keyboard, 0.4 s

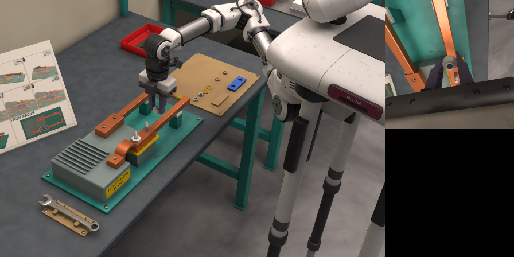R -65 1040 1369, 0 100 0, 84 0 -54, 27. Base. Camera 2044, 3 63 77, 100 -5 0

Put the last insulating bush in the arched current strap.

> a26 f1 s45 x27
